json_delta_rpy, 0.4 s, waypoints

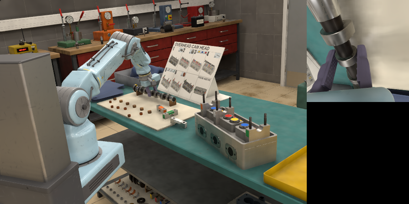R 777 44 44, 16 -9 -98, -85 50 -19, 33. Base. Camera -688 -627 535, 87 39 -32, 38 -92 -9

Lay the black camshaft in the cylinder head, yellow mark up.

{"arm": {"position": {"x": 0.0, "y": -0.2, "z": 18.5}, "rotation": {"roll": -0.5, "pitch": -1.0, "yaw": 0.0}, "grip": 0.00}, "base": {"forward": -0.1, "left": -0.1, "turn_left": 0.0}}
